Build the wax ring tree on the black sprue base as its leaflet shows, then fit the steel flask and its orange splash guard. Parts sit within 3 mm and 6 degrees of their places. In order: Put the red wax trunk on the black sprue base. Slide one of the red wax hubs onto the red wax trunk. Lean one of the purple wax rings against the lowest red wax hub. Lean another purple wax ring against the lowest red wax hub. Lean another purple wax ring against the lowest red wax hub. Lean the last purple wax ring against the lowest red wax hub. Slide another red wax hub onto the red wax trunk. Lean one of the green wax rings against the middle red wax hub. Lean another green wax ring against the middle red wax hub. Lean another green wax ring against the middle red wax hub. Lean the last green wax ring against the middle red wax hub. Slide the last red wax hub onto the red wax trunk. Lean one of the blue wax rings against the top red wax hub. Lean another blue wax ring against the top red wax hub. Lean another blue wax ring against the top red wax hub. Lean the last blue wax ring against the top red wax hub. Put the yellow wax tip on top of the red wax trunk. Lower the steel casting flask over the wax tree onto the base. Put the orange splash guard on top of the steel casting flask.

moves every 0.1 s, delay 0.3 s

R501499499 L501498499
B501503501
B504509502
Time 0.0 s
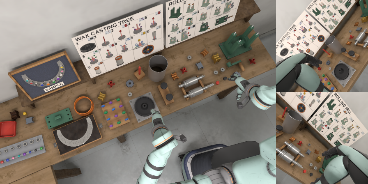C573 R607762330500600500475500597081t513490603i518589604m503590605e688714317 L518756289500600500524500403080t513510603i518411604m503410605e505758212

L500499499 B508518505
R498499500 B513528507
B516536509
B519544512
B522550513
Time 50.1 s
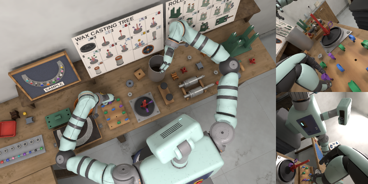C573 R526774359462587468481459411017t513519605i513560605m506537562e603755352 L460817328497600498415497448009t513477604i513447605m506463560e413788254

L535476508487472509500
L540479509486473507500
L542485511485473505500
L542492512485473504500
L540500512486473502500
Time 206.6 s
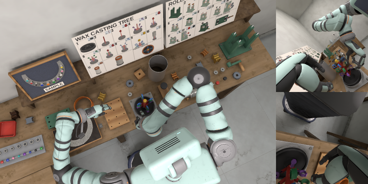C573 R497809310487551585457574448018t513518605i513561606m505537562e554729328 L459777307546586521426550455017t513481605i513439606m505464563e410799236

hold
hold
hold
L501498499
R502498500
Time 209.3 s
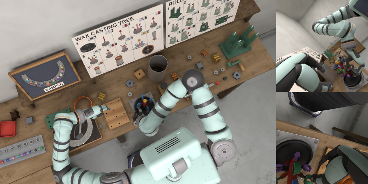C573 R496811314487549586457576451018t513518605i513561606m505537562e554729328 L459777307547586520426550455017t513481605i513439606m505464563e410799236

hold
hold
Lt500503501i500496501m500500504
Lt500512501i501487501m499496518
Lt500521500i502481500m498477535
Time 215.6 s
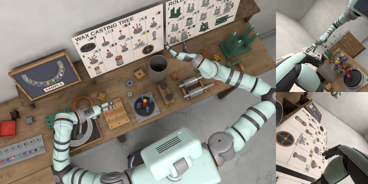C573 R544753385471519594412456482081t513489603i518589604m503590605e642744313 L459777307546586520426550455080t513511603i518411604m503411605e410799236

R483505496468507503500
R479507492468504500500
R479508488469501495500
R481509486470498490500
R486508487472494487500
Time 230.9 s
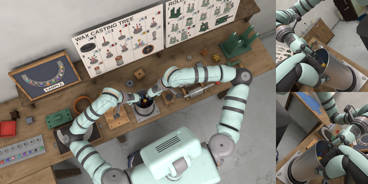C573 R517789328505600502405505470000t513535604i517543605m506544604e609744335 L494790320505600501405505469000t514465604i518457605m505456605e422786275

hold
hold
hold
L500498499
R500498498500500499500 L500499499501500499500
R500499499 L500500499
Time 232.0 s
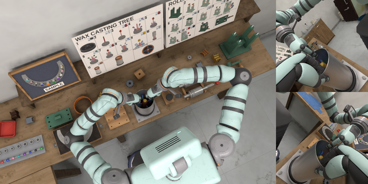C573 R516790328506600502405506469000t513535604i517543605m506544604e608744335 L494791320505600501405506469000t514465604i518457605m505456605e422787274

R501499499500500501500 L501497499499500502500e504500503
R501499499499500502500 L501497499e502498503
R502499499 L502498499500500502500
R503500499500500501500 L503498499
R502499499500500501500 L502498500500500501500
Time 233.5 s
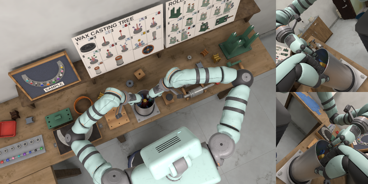C573 R518793328500600500405500469000t513535604i517543605m506544604e612748334 L495793320501600500405501469000t514465604i518457605m505456605e424787276

hold
L500498499500500500500
R500499498t505522489i499486493m498491495 L500499499t502480490i499512494m499509495
Rt502508497i500495498m499497499 Lt500493497i500504498m499503498
Rt500499500i500501500m501500500 Lt500501500i499500500m500499500
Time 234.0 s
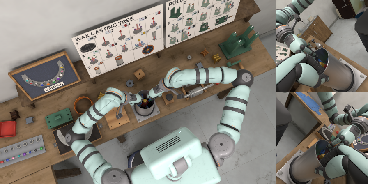C573 R518793328500600500405500469000t513535604i517543605m506544604e612748334 L495793320500600500405500469000t514465604i518457605m505456605e424787276

Rt500499500i500501500m502501500 Lt500501500i499499500
R500499499t500499500i500502500m501502500 Lt500501500i500498500m501498500
Rt500499500i500502500m501503500 Lt500502500i500498500m501498500
Rt500495500i500507500m501506500 Lt500506500i500494500m501494500
Rt500491500i500509500m499508501 Lt499511500i499489500m499489500
Rt500493500
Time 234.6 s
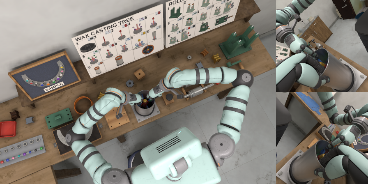C573 R518794328500600500405500469001t513532604i518545605m506546604e612748334 L495793320500600500405500469001t514467604i518454605m505454605e424787276

Rm498503501 Li500494500m498494500
Rm498501500
Rm499501500
R500496499 L500496499
R500486499 L500487499
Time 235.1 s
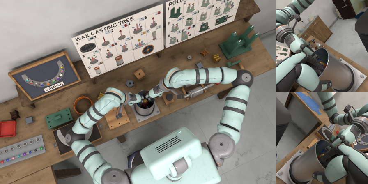C573 R518794328500600500405501469017t513524604i518554605m504554605e612748334 L495793320500600500405500469022t513478604i518443605m504443605e424787276

R504474499499501502500 L497478499500499500500
R520468502496506511500 L482476497500493500500
R539468505493512520500 L464479496500486500500e476486480
R555478507492513522500 L451491495500485500500e473496468
R560490508493511520500 L445503495500488500500e475504462
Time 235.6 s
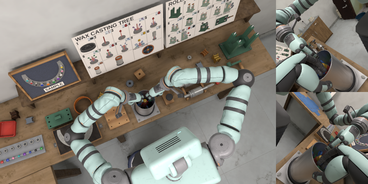C573 R521785329493600498404493473018t513524604i518555605m504555605e618745331 L491786320500600500406500465023t513478604i518443605m504442605e420781276

R543497506496507513500 L457507496500493501500
R523499504498504507500 L472507498499496501500
R514499503498502504500 L478506500499497500500
R513499502498502503500 L480506499500497500500
R514499501499502504500 L482504497500497501500
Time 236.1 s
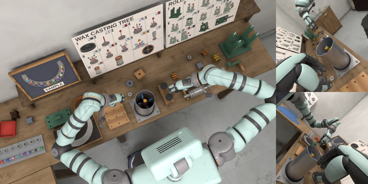C573 R544778332463593493408462492018t513524604i518555605m504555605e646745307 L469786318501600500415501448023t513478604i518443605m504442605e409781260

R514498500499501504500e509508489 L483504497500497501500
R515498500499502504500e512524489 L475507497500496501500
R519497502499504506500e514531485 L459514497500494500500e495511476
R519496502499504506500e512526484 L448520496500492500500e495514470
R511497500 L444525496500491501500e497514470
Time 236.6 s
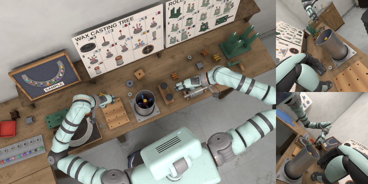C573 R550778333456590492410456495018t513524604i518555605m504555605e651747300 L459789318501600500417500444023t513478604i518443605m504442605e406783251

L443527496500491501500e500514474
R500499498 L446529496500490501500e502515479
L453530496500490501500e504515483
L463529497500490501500e506515488
L474526497500491501500e507515492
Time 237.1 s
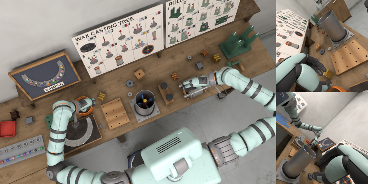C573 R556777334451587493413450499018t513524604i518555605m504555605e655753295 L430802316501600500427501431023t513478604i518443605m504442605e405791236

L485522498500493501500
L494516499500495501500
L498507499500497501500
L500501499
hold
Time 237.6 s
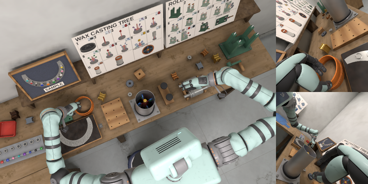C573 R556777334451587493413451499018t513524604i518555605m504555605e655753295 L415817315501600500439501421023t513478604i518443605m504442605e408798231

hold
hold
hold
R502499499 L501499500
hold
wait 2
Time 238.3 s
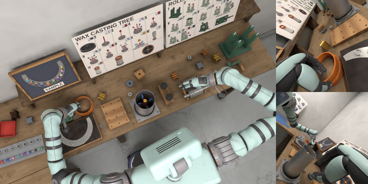C573 R556777334451587493413451499018t513524604i518555605m504555605e655753295 L414818315500600500440500420023t513478604i518443605m504442605e408798230

L500502499
L500505499
L500509499
L500511499
L500511499
L501509499
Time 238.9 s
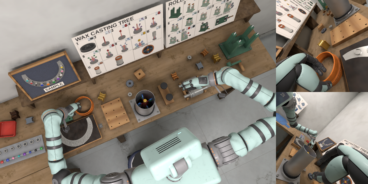C573 R556777334451587493413451499018t513524604i518555605m504555605e655753295 L414820315500600500440500420023t513478604i518443605m504442605e409800230

L501505499
hold
hold
hold
Lt500496500i500504500m500505500
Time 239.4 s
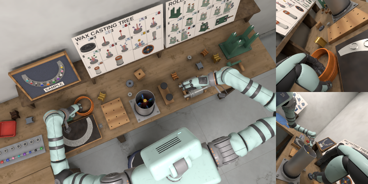C573 R556777334451587493413451499018t513524604i518555605m504555605e655753295 L415826315500600500440500420023t513478604i518443605m504442605e411802230

hold
Li500504500m500505500
Lt500497500i500504500m500505500
Li500504500m500505500
Lt500497500i500504500m500505500
Lt500497500i500504500m500505500
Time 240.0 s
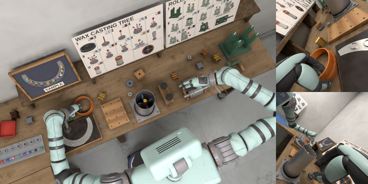C573 R556777334451587493413451499018t513524604i518555605m504555605e655753295 L415826315500600500440500420014t513474604i518448605m504448605e411802230

Lt500497500i500504500m500505500
Lt500497500i500505500m500505500
Lt500497500i500505500
Lt500496500i500505500m500500499
Lt499500500i500502500m500502499
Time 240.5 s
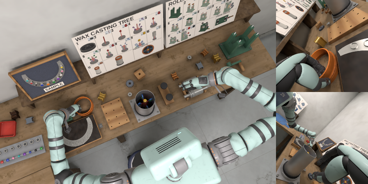C573 R556777334451587493413451499018t513524604i518555605m504555605e655753295 L415825315500600500440500420003t513471604i518455605m504456606e411802230

Lt500496498i499503498m500503498
Lt501492497i499505497m500505498
Lt501488496i499504497
Li500503498
Lt501488496i500504498m500504499
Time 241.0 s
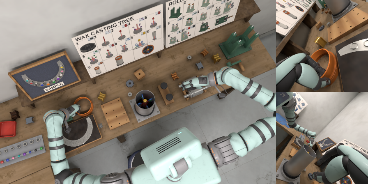C573 R556777334451587493413451499018t513524604i518555605m504555605e655753295 L415825315500600500440500420000t513470604i517459605m504458605e411802230

hold
L500498499
L500496499
L500492500
L500488499
L500485499
L501483499
L501486499
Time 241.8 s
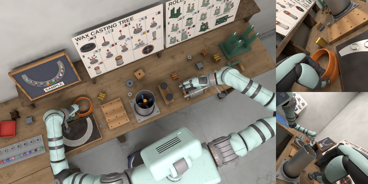C573 R556777334451587493413451499018t513524604i518555605m504555605e655753295 L414823315500600500440500420000t513470604i518459605m503458606e410801230

L500493499e500500503
hold
hold
hold
L511493500
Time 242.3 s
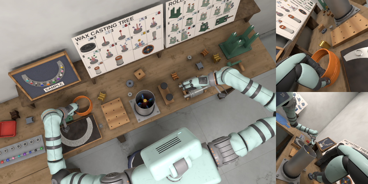C573 R556777334451587493413451499018t513524604i518555605m504555605e655753295 L414818315500600500440500420000t513470604i518459605m503458606e408798231

L522485500500501501500
L532476500500503501500
L540469500500503500500
L545463500500504500500e494483518
L547459500500504500500e495479524
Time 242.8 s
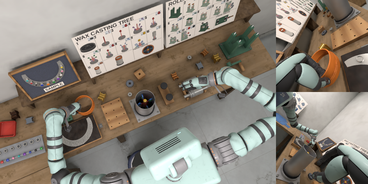C573 R556777334451587493413451499018t513524604i518555605m504555605e655753295 L421814316499600500439499421000t513470604i518459605m503458606e407796232

L549458501499504500500e495475528
L550459501499504500500e498473533
L552461501500504499500e502474537
L554463502500505499500e507474542
L556468502500505500500e512476545
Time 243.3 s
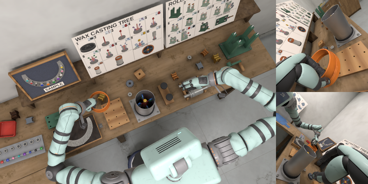C573 R556777334451587493413451499018t513524604i518555605m504555605e655753295 L446794317497600499434497425000t513470604i518459605m503458606e404783245

L557472502500505500500e519477547
L558477502500506500500e523481546
L557484501500507500500e528485544
L550493500500508500500e528494537
L541501500500509500500
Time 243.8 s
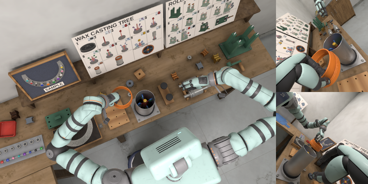C573 R556777334451587493413451499018t513524604i518555605m504555605e655753295 L479776318496600498427496432000t513470604i518459605m503458606e412769269

L527508499500509500500
L514511499500508500500
L505507498
L501501498
hold
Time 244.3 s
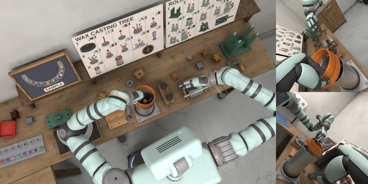C573 R556777334451587493413450499018t513524604i518555605m504555605e655753295 L498778319494600498418494443000t513470604i518459605m503458606e423769282

Li500503498
hold
hold
hold
L498499498
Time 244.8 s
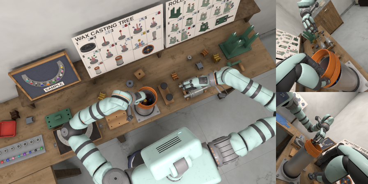C573 R556777334451587493413450499018t513524604i518555605m504555605e655753295 L499779319494600498417494445000t513470604i518459605m503458606e423770282

hold
hold
hold
L499502500501500500500
L498505500
L498504499501500499500
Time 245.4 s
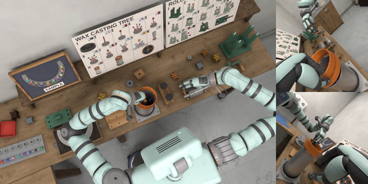C573 R556777334451587493413450499018t513524604i518555605m504555605e655753295 L498779319494600498417494445000t513470604i518459605m503458606e423770282

L497501497
L496501497502500498500
L497502497503500497500
L498503497503500496500
L498503498502500496500
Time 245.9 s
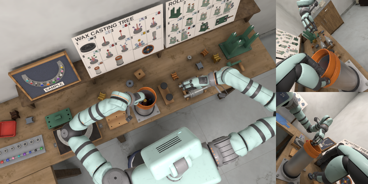C573 R556777334451587493413450499018t513524604i518555605m504555605e655753295 L497782319495600500417496445000t513470604i518459605m503458606e422773280

L498502499
L499502498501500499500
L500501498501500499500
L500499499
hold
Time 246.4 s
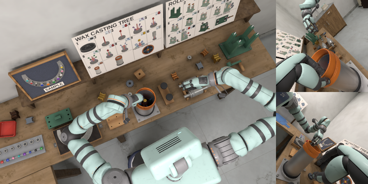C573 R556777334451587493413450499018t513524604i518555605m504555605e655753295 L497784319501600503417502445000t513470604i518459605m503458606e421779277

hold
L500500498
L500502498501500499500e503509498
L499504498
L499504498
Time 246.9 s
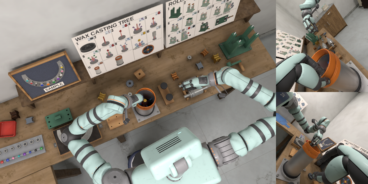C573 R556777334451587493413450499018t513524604i518555605m504555605e655753295 L497785318501600504417504445000t513470604i518459605m503458606e421779277

hold
Lt502487496i499502498
L500499499
hold
Lt502491497i500502499
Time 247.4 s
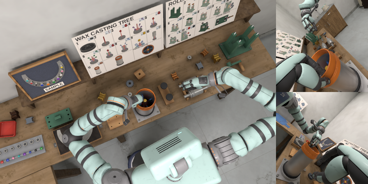C573 R556777334451587493413450499018t513524604i518555605m504555605e655753295 L497786318502600505417504445000t513470604i518459605m503458606e421782276

Lt501497499i500501500m500501499
Lt500501500i500499500m500499500
Lt500501500i500499501m500498500
Lt500502500i500498501m500498500
Lt500502500i500497501m500497500
Lt500506500i500493500m500493500
Lt500510500i500488501m500490500
Lt500507500i500487501
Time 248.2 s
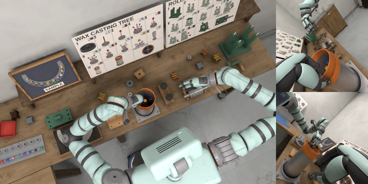C573 R556777334451587493413450499018t513524604i518555605m504555605e655753295 L497786318502600505417504445004t513472604i517456606m503455606e421782276

Lt500502500i500494500
Lt500497500i500499499
Lt500496500
L499497499
L499488499
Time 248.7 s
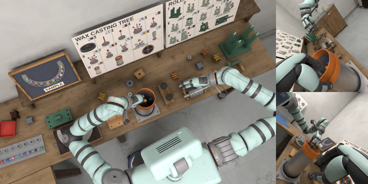C573 R556777334451587493413450499018t513524604i518555605m504555605e655753295 L497786318502600505417504445022t513480604i517445606m503445606e421782276

L497477498
L486471493
L473470487e481481486
L460478481e475490472
L452489478e472497461
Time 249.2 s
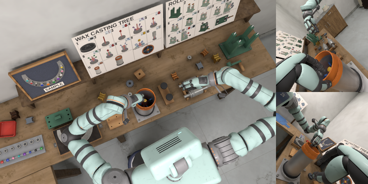C573 R556777334451587493413450499018t513524604i518555605m504555605e655753295 L496780318502600505417504445018t513476604i517445606m503445606e419775276

L455495479e475500460
L462496483e482500466
L472496487
L480496491
L489497495
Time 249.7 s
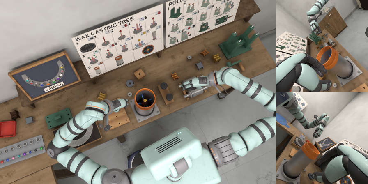C573 R556777334451587493413450499018t513524604i518555605m504555605e655753295 L474772308503600506417505445018t513476604i517445606m503445606e406773257

hold
hold
hold
hold
hold
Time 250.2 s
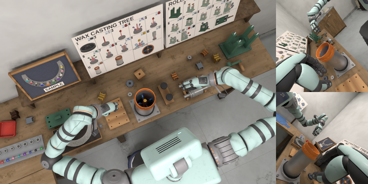C573 R556777334451587493413450499018t513524604i518555605m504555605e655753295 L467771305502600505417505445018t513476604i517445606m503445606e403772252

hold
hold
hold
hold
hold
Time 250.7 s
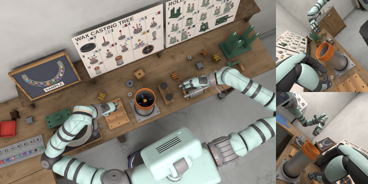C573 R556777334451587493413451499018t513524604i518555605m504555605e655753295 L467771305502600505417504445018t513476604i517445606m503445606e403772252

hold
